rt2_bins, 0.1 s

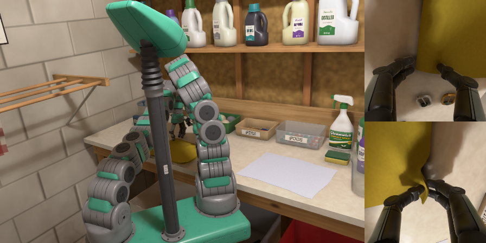R 488 -333 29, 14 -20 -97, 55 -80 24, 0, tips 0 -9 143, 12 8 144, -12 7 144. L 662 -234 27, 1 12 -99, -56 82 9, 44, tips 0 31 145, 12 -30 147, -12 -30 147. Camera -921 160 701, 91 -25 -34, -30 -95 -10

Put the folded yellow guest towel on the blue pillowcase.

0 128 128 128 128 128 128 255 128 128 128 128 128 128 128 128 128 127 128 126 128 129 128 165 128 128 128 128 128 128 128 128 128
